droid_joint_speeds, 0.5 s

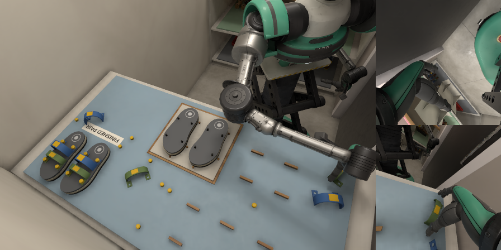R joints 83 38 -73 82 112 -85 -76, 504 -100 889, 1 0 -100, -45 89 -1, 96, tips 15 -11 123, 24 104 125, 6 105 126, -10 40 66, -22 39 59. L joints -51 -2 4 135 -19 -101 43, 12 275 653, -77 -19 -61, -25 -78 57, 96, tips 15 12 123, 21 -106 124, 4 -106 125, -13 -107 122, -28 -104 102. Torso joints 210. Base. Camera 705 -572 1596, -58 5 -81, 23 97 -10

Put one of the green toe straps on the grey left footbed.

[-0.05, 0.00, -0.01, -0.01, -0.03, 0.04, -0.04, 0.00, 0.000, 0.000, 0.000, 0.000, 0.000, 0.000, 0.000, 0.000, 0.000, 0.000, 0.000, 0.000, 0.000, 0.000, 0.000, 0.00, 0.00, 0.00, 0.00, 0.00, 0.00, 0.00, 0.00, 0.000, 0.000, 0.000, 0.000, 0.000, 0.000, 0.000, 0.000, 0.000, 0.000, 0.000, 0.000, 0.000, 0.000, 0.000, 0.000, 0.000, 0.000, 0.000]
